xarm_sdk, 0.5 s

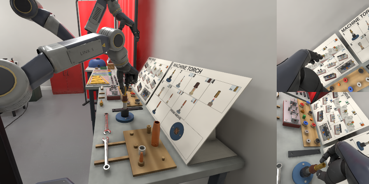R 511 -37 149, 0 0 -100, 62 78 0, 9, tips 13 30 124, 17 64 125, 7 44 71, -10 41 63, -21 40 56. L 559 206 382, 0 0 -100, -100 0 0, 96, tips 15 12 123, 21 -106 124, 4 -106 125, -13 -107 122, -28 -104 102. Base. Camera 432 -605 328, 23 92 -32, 97 -23 4
right.set_servo_cartesian([510.8, -37.2, 149.2, -179.9, 0.0, 141.7])
right.set_gripper_position(77)
right.move_thumb(13.4, 30.1, 124.1)
right.move_index(17.0, 63.7, 125.4)
right.move_middle(6.9, 44.1, 70.6)
right.move_ring(-9.9, 40.6, 62.5)
right.move_little(-20.9, 40.2, 56.0)
left.set_servo_cartesian([559.4, 205.9, 381.6, 179.9, 0.0, -90.0])
left.set_gripper_position(850)
left.move_thumb(15.0, 12.0, 123.1)
left.move_index(21.1, -105.7, 124.2)
left.move_middle(4.0, -106.2, 125.3)
left.move_ring(-12.6, -106.9, 121.5)
left.move_little(-28.2, -104.4, 102.2)
base.move(0.0, 0.0, 0.0)

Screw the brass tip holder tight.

right.set_servo_cartesian([510.9, -37.1, 149.1, -179.9, 0.0, 141.7])
right.set_gripper_position(0)
right.move_thumb(8.2, 43.7, 123.3)
right.move_index(23.5, 49.3, 123.5)
right.move_middle(6.9, 44.0, 70.6)
right.move_little(-20.5, 40.3, 56.1)
left.set_servo_cartesian([559.5, 205.9, 381.5, 179.9, 0.0, -90.0])
base.move(-0.2, -0.1, 0.0)
